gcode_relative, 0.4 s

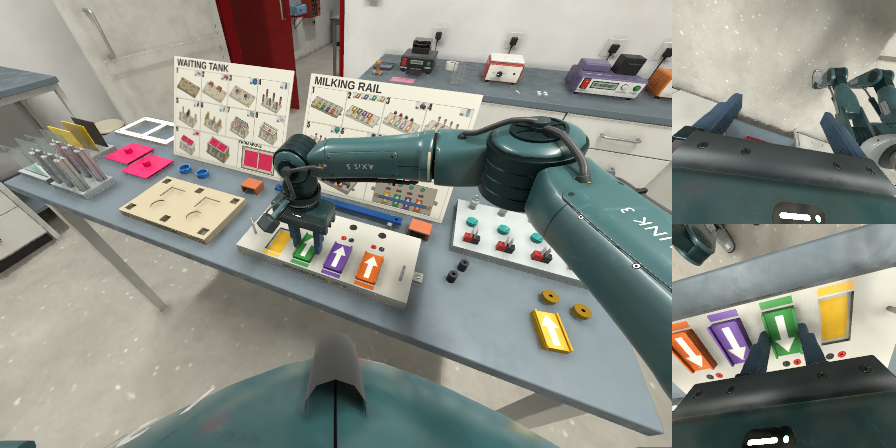R 473 60 45, 0 0 -100, 38 93 0, 39. L 217 471 206, 0 0 -100, -19 -98 0, 110. Base. Head 0 45. Camera 110 0 474, 70 0 -71, 0 -100 0

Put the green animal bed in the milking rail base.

T1 G91 G1 X0.1 Y0.0 Z-1.0 A0.0 B0.0 C0.0 S49.2
